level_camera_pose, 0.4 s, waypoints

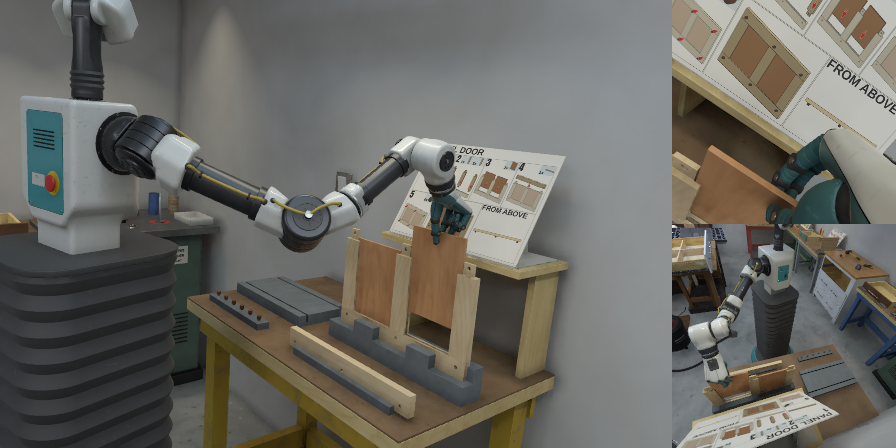R 265 260 1285, -9 99 9, 75 1 66, 2, tips 16 37 124, 24 54 126, 7 53 124, -10 42 56, -22 42 51. Base. Camera 607, 1 19 98, 100 -8 0
R566565571491599509575501566002t500500500i500500500m500500500r500500500l500500500 B500500500

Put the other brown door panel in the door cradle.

R566578571492599510575500566000t502510497i499496499m499495498r500499501l501499501 B500499500
